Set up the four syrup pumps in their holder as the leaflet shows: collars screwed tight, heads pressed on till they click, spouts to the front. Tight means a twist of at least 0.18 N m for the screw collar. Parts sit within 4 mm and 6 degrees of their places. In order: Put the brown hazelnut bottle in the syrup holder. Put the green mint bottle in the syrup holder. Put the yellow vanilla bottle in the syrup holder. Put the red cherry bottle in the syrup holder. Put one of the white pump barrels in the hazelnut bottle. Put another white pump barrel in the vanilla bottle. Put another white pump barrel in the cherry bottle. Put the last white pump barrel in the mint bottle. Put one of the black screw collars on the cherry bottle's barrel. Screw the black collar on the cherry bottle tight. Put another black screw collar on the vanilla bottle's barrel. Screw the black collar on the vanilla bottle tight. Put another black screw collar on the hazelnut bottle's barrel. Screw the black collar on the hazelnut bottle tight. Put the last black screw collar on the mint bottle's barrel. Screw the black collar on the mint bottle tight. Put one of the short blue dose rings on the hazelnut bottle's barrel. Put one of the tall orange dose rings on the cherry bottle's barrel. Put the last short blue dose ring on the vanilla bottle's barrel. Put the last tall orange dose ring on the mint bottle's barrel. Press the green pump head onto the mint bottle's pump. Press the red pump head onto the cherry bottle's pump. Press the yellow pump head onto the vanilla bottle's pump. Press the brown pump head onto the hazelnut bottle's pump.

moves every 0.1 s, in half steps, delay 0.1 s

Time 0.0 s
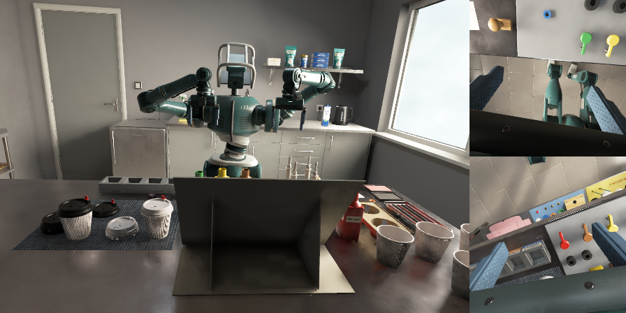C516 R469548564503600497600496492110e398528576 L555547544501600499400501508110e607497594

hold
R500496500 L500496500
R500484500e500484500 L500484500e500484500
R500466500e500466500 L500466500e500466500
R500452500e500454500 L500452500e500454500
R500444500e502450500 L500444500e498452500
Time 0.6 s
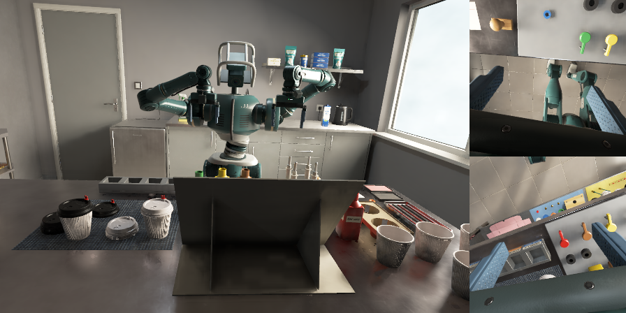C516 R469545564503600497600496492110e399525576 L555543544500600499400501508110e607493594

R500450500e502452500 L500448500e498454500
R500454500e500456500 L500454500e498456500
R500460500e500460500 L500462500e500458500
R500460500e500458500 L500460500e500458500
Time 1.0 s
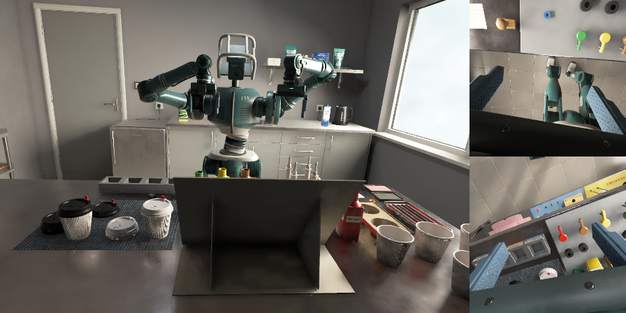C516 R469535564503600497600496492110e399515576 L555533544500600499400501508110e607484595

R500460500e500458500 L500458500e500458500
R500460500e500458500 L500458500e500458500
R500468500e498462500 L500468500e502460500
R500484500e498476500 L500484500e504474497
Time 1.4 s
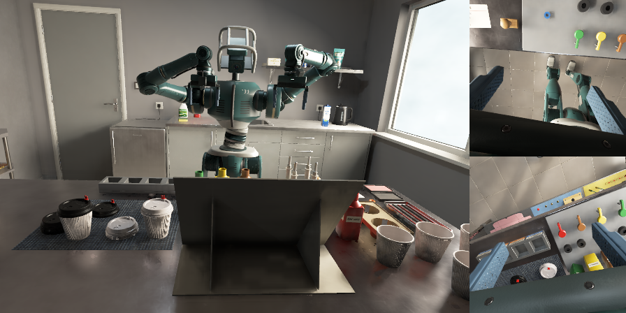C516 R469525564503600497600496492110e399506576 L555524544500600499400501508110e607475595

R500496500
hold
hold
hold
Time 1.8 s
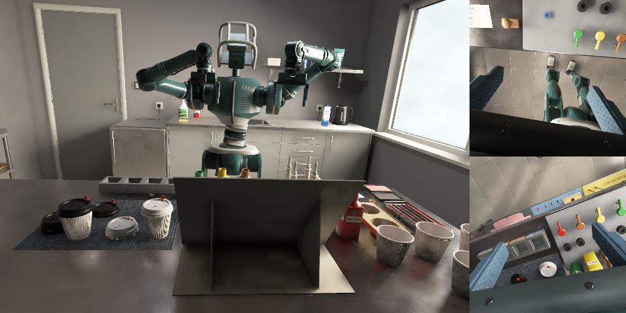C516 R469524564503600497600496492110e398503576 L555522544501600499400501508110e608472594

L510502511
L524506523
L542510536
L556512548
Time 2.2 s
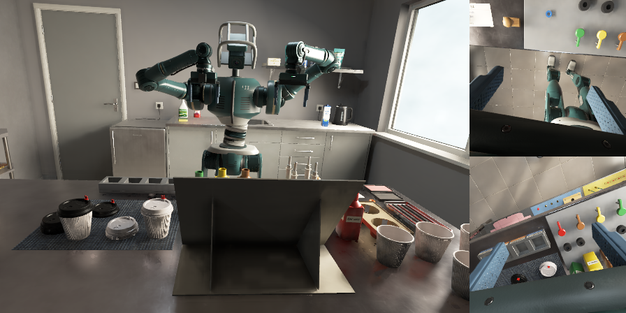C516 R469523564504600497600496492110e398503576 L557522546501600499400501508110e610473596

L567512557
L572512562
L576514566
L574518564
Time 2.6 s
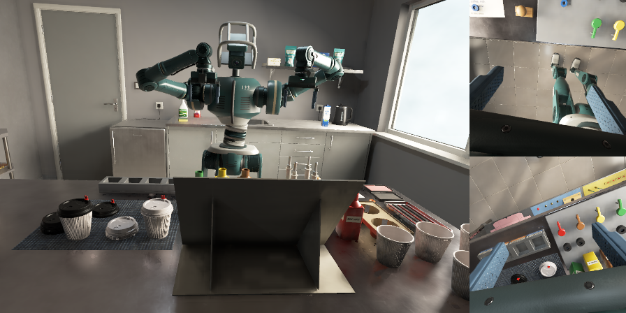C516 R469523564504600497600496492110e398503576 L568525555500600498400500508110e622483607

L567524559
L558526550
L539520535
L523512519
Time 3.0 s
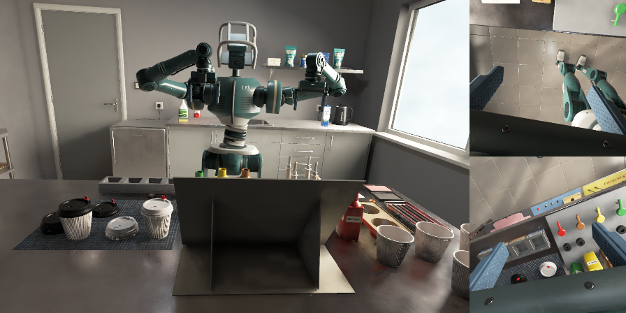C516 R469523564504600497600496492110e398503576 L584529569500600498400500508110e632504617

L514508512e503518510
L512508510e502508514
L509504507e501504510
L505502503e501502504
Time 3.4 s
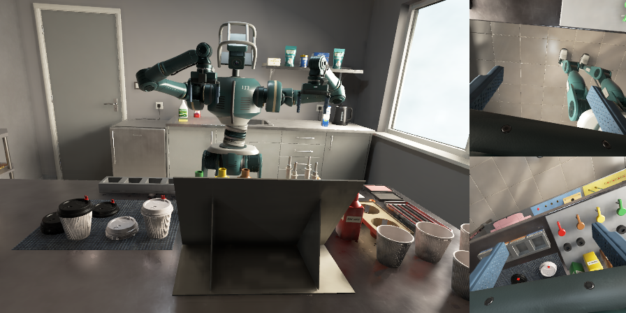C516 R469523564503600497600496492110e398503576 L588532572500600499400500508110e633510619

Le500498502
hold
hold
hold
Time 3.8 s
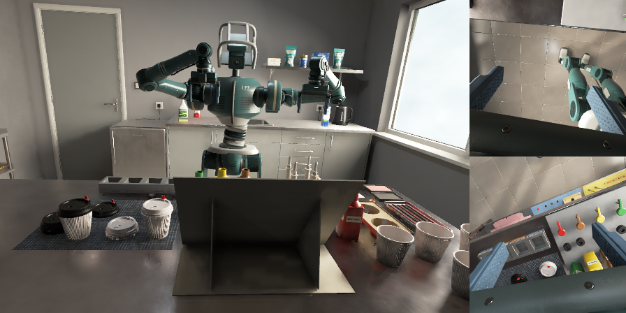C516 R469523564503600497600496492110e398503576 L588532573500600499400501508110e633511620

B503503502
B510509508
B518517515
B526525521
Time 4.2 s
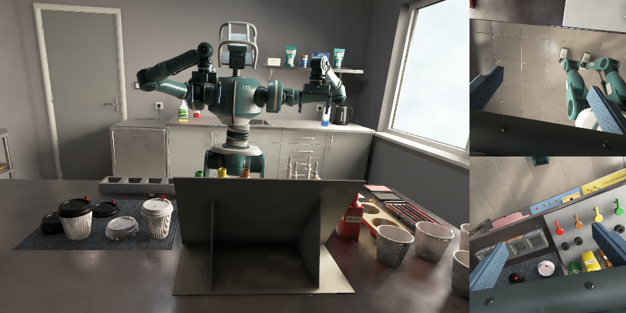C516 R472523562504600497600496494110e400503574 L591532572501600499400501507110e635510619

B532531525
B535533528
B534533528
B531531526
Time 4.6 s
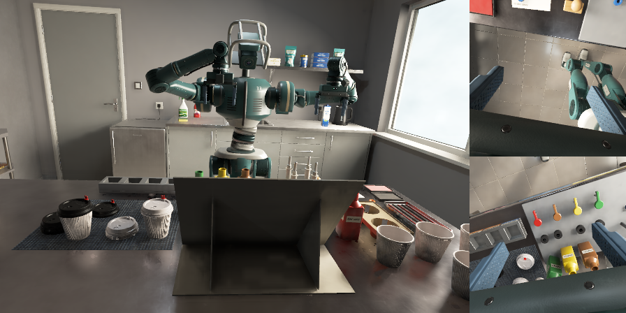C516 R488523547504600497600496500110e416503554 L606532565501600499400501500110e647510615

B526526521
B520518516
B511510509
hold
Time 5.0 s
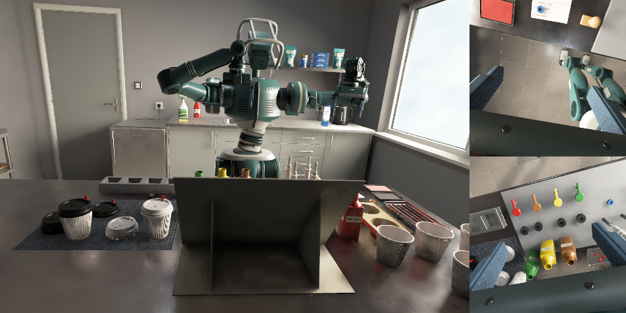C516 R506523534503600498600497507110e433503536 L623532560500600499400500494110e659511613

hold
hold
hold
hold
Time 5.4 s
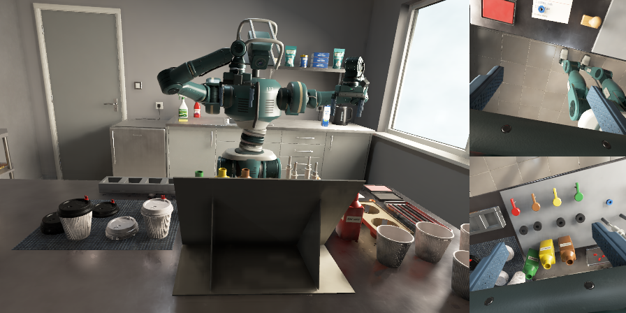C516 R505523534504600498600496507110e434503535 L622532560501600499400501493110e660510613

hold
hold
R502504498502510500472e497490505
R503508492504522501500e492476511
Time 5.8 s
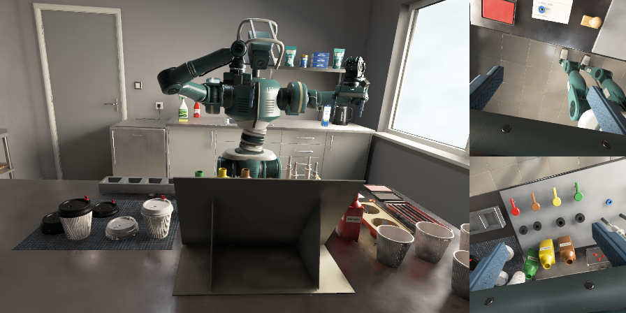C516 R506523534504600498600496506110e434503535 L622532560501600499400501493110e660510613

R504512485505536503500e490464516
R506516483507548503500e492458517
R509520478507558505500e497452519
R509522476507562505500e502458516
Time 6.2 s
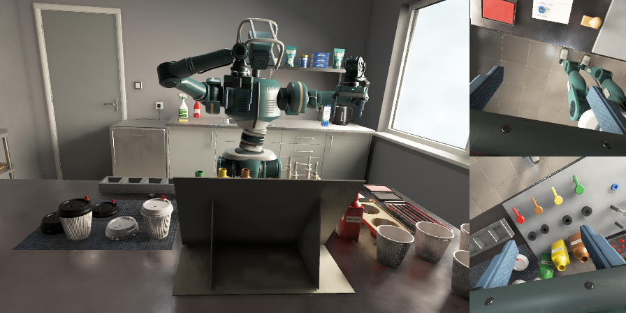C516 R506526529501600501597499478082e432497538 L622532560501600499400501493110e660510613

R509520476507564505500e509474507
R509520476507564507500
R511520476505562509500
R511522476503562510500
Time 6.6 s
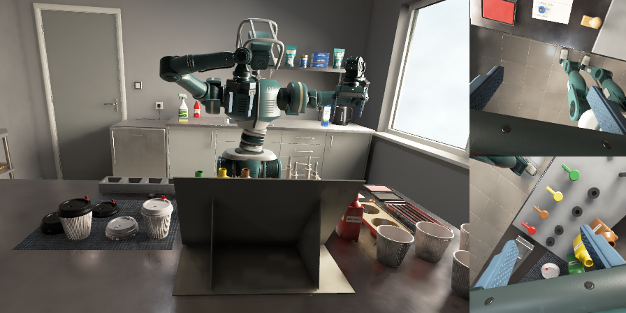C516 R507531523498600507577506437082e434491539 L622532560501600499400501493110e660510613

R511522478501564510500
R509522476502564512500
R509522476502562512500e521490495
R509522476500562514500
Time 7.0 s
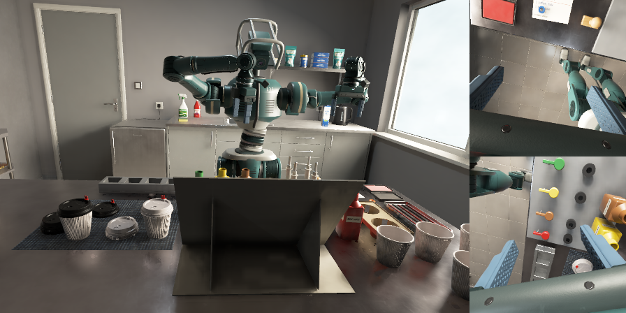C516 R507536517494599511541512409082e438490538 L622532560501600499400501493110e660510613

R509520476498562514500
R509520476498562514500
R509520476498562514500
R509520476496562515500
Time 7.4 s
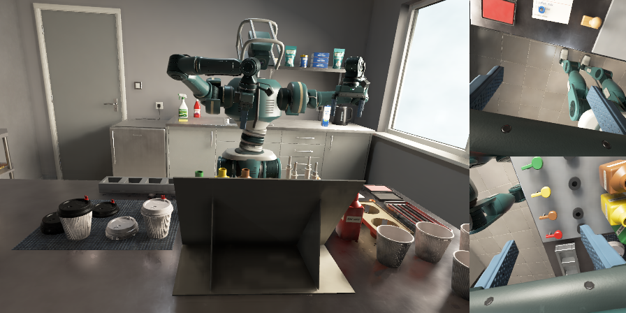C516 R507540513489599514501514401082e443489536 L622532560501600499400501493110e660510613

R508522475494562515500
R508522475494564515500
R509522476494562515500e528490496
R509520476492562515500
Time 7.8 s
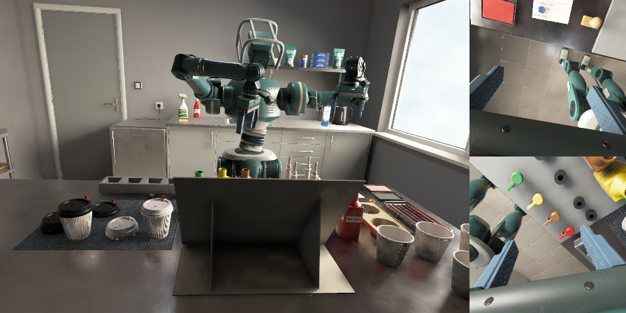C516 R507544508486598516456509410082e448488535 L622532560501600499400501493110e660510613

R508520475490562518500
R509520476490562518500
R509522476488560516500
R508522475488560516500
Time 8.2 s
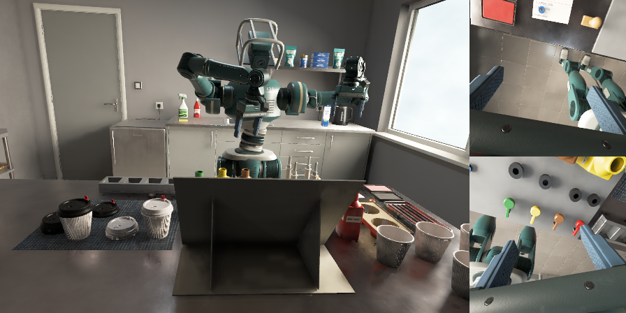C516 R507548505481597518421497438082e454487534 L622532560501600499400501493110e660510613

R508520475486560516500
R508520475486562516500
R508520475484560514500
R508522475484560514500
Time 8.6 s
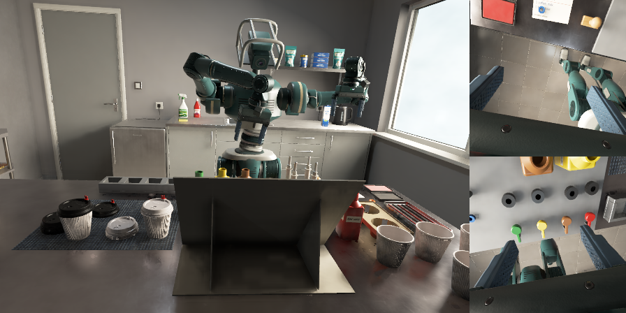C516 R509552501478596518403481484082e461487533 L622532560501600499400501493110e660510613

R508520475482560515500
R508522475482560515500
R508520475480560513500
R506520475480560513500
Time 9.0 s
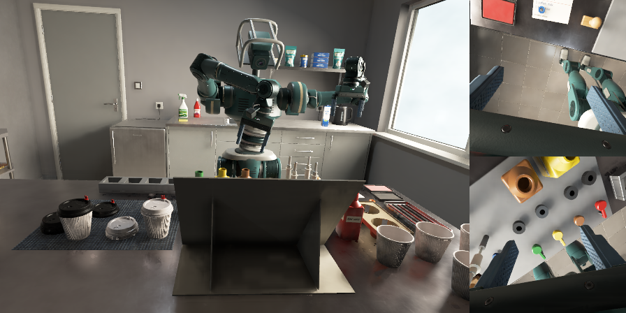C516 R511556498475596516409472529082e467488532 L622532560501600499400501493110e660510613

R506520475478560513500
R506522475478558513500
R508520475477558511500
R508520473475558510500e528516496
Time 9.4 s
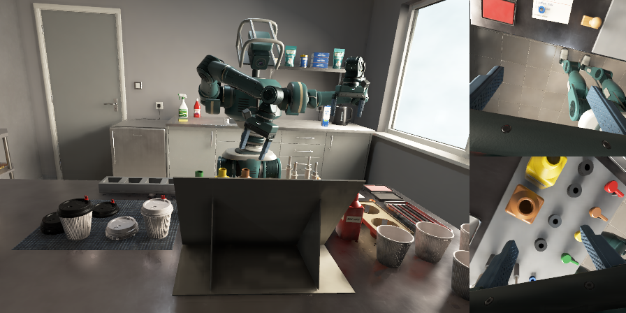C516 R514561494473595512433472568082e474489532 L622532560501600499400501493110e660510613

R508520473473558510500e521524493
R508522473473556510500e523526495
R508520475473554508500e521526495
R509518476475548506500e520524495
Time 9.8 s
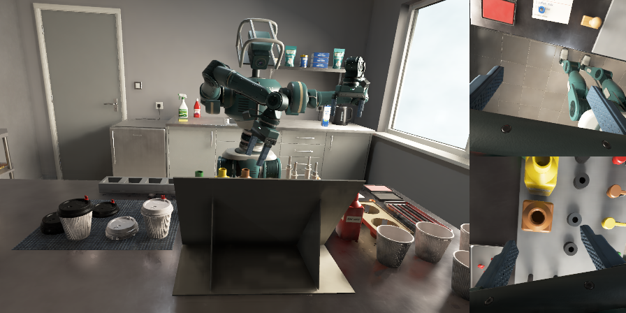C516 R517565490470595507464482591082e480493531 L622532560501600499400501493110e660510613

R506512483479538505500
R502510488486528504500
R501504494492514501500
hold
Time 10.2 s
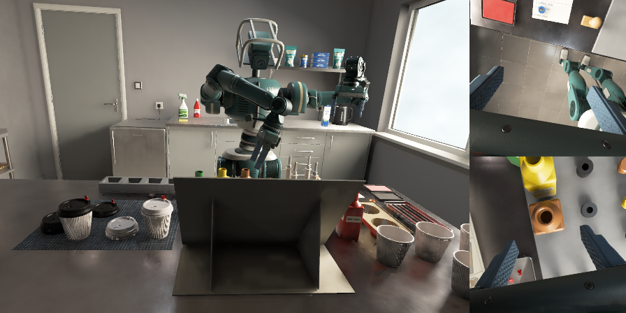C516 R520569486468595502494496600082e484497530 L622532560501600499400501493110e660510613

R500500500
hold
R500502500
R496512501
R490524499
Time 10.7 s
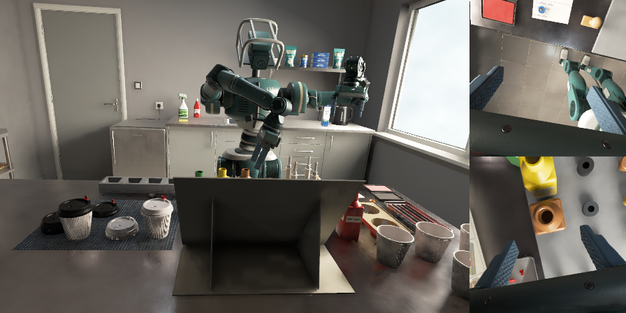C516 R520569486468595501494497600082e484497530 L622532560501600499400501493110e660510613

R484540498
R478554499e482528488
R474564500e476540485
R474566500500502500500
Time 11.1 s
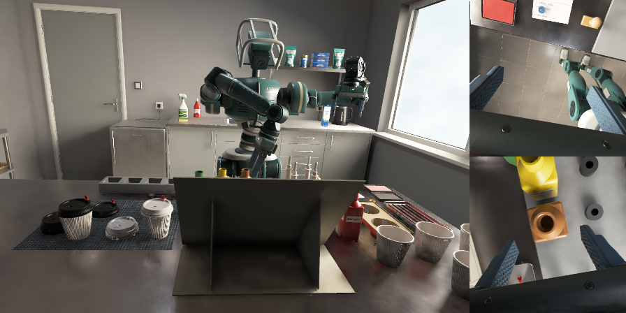C516 R518575486468595501494496600082e481501529 L622532560501600499400501493110e660510613

R478560499
R482552501
R488536500
R492524499
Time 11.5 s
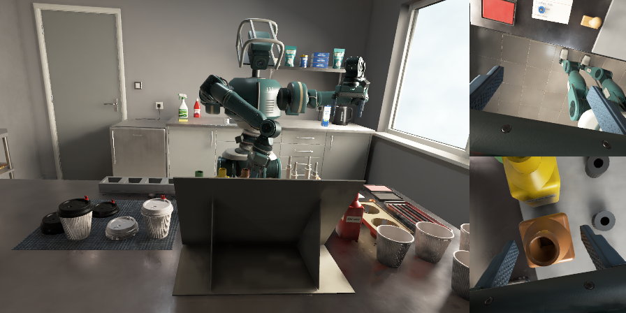C516 R512589486468595502494496600082e478508527 L622532560501600499400501493110e660510613

hold
hold
R500500500
R500500500500500500460
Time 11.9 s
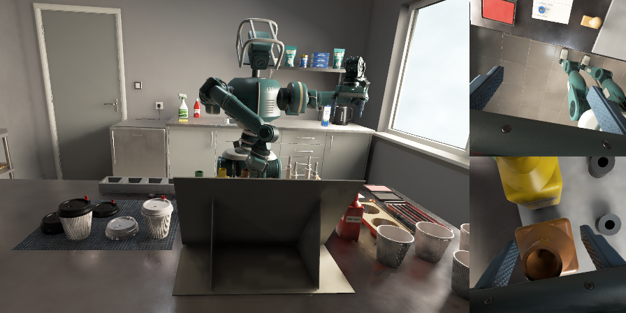C516 R511592485468595502494496600082e477509527 L622532560501600499400501493110e660510613

R500500500500500500460
R500500500500500500460
R500500500500500500460
R500500500500500500460
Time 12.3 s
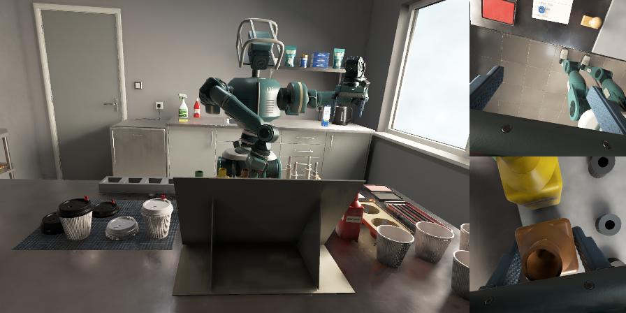C516 R511592485468595502494496600058e477509527 L622532560501600499400501493110e660510613

R500500500500500500460
R500500500500500500490
R500500500500500500490
R500494500500500500490
R500486500
R500472500
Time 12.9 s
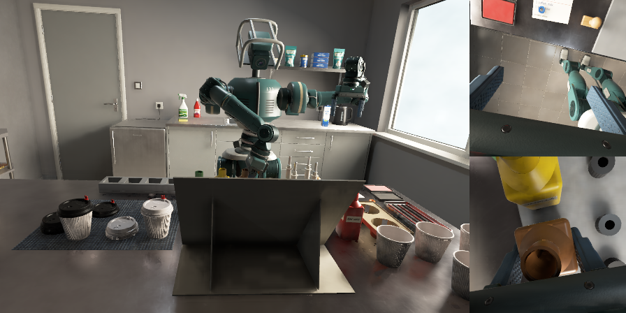C516 R511592485468595502494496600056e477509527 L622532560501600499400501493110e660510613

R502456500
R502448500
R500452500
R498468500
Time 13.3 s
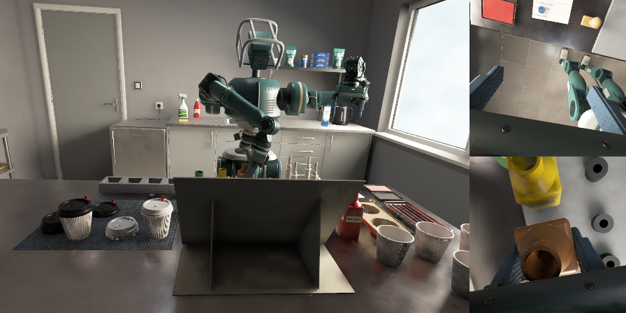C516 R511584485468595501494497600055e476504527 L622532560501600499400501493110e660510613

R500484500
hold
hold
hold
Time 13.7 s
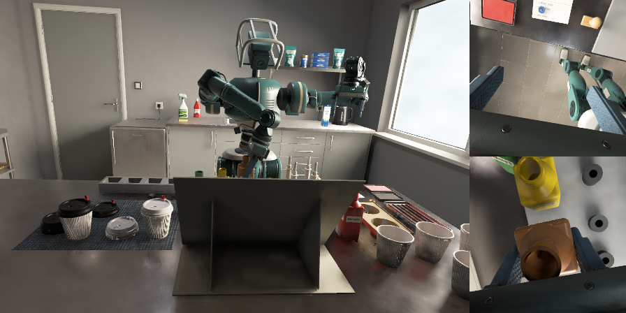C516 R511580486468595502494496600055e476502528 L622532560501600499400501493110e660510613

R498482500500496500500
R498460500500490500500
R500432498500484500500
R502416500500480500500
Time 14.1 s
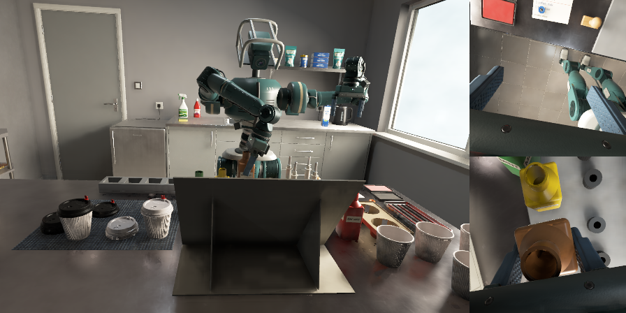C516 R511574485468595500490496599055e475500528 L622532560501600499400501493110e660510613

R502400498500478500500
R498394498500476500500
R488400500500474500500
R474416504500474502500
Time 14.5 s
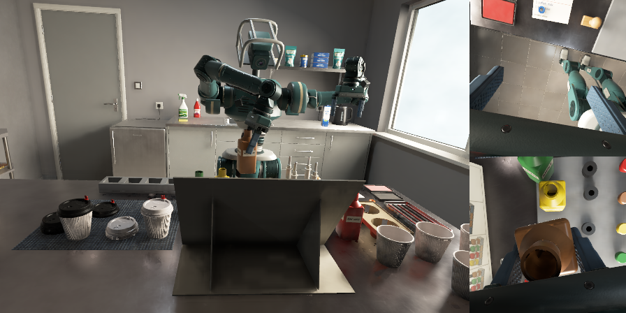C516 R510556485469595495476497597055e471489531 L622532560501600499400501493110e660510613

R449442510502474502500
R428464517502474500500
R408482523500474500500
R399492527500474500500
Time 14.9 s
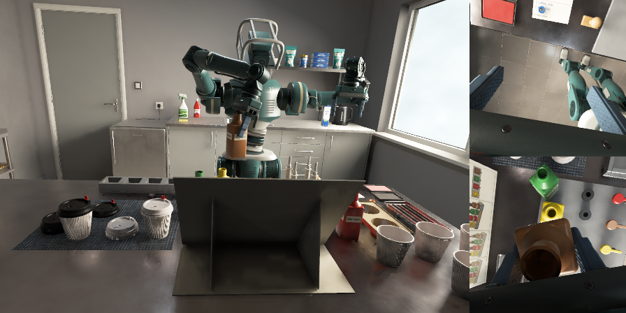C516 R500543487470595490457496590055e459481536 L623532560501600499400500493110e660510613

R395498528500474500500e389490544
R393502526502474500500e392498550
R391502528502474500500e395506556
R391500528500474500500
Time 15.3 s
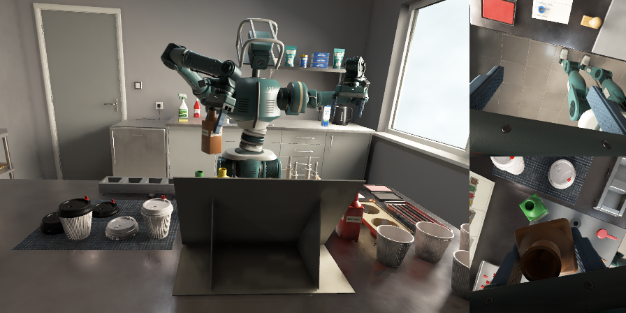C516 R475542493473595483439497579055e436479545 L622532560501600499400500493110e660510613

R391498528500474500500
R393500528500474502500e401552567
R393500530500476502500
R391500530500476502500
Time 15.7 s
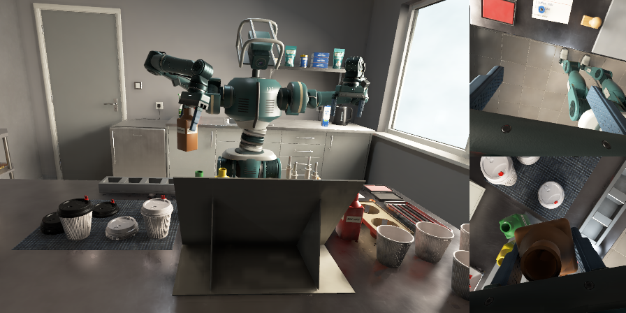C516 R451542498477595478425497566055e414485559 L622532560501600499400500493110e660511613

R393496530502474500500
R393498530502474500500e437576578
R395502528500474500500
R395508528500474502500
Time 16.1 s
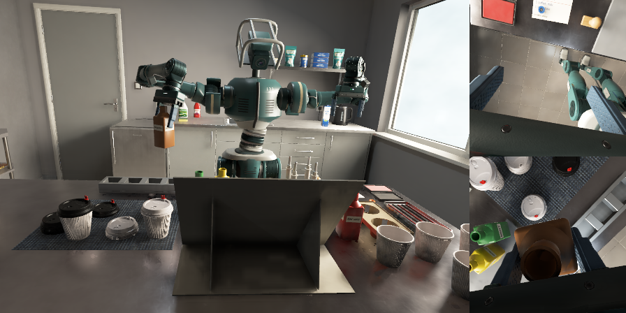C516 R428542504482595475414497551055e399499575 L622532560501600499400500493110e660510613

R401520527500474502500
R407534526500474502500
R412552523500474500500
R418566522500474500500
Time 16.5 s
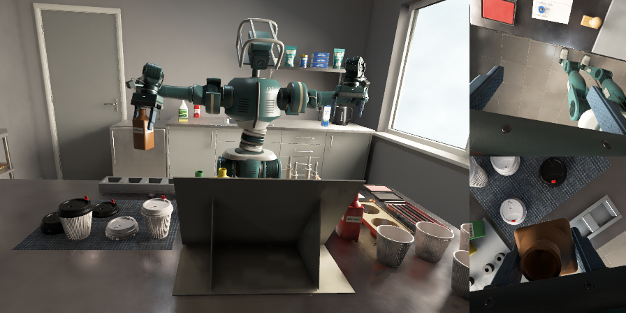C516 R408547509486595472406496534055e392514590 L622532560501600499400500493110e660510613

R422574521500474500500
R424572521500474502500e501552548
R422574521500474500500
R424572519500474500500
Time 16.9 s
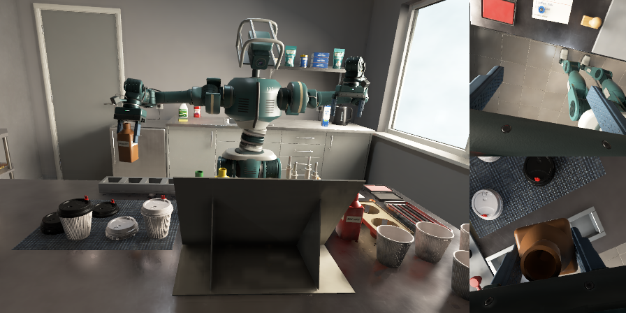C516 R391562512492595470401497516055e391526601 L622532560501600499400501493110e660510613

R425572523500476500500
R432562522498478502500
R446548518498482502500
R463534511500486500500
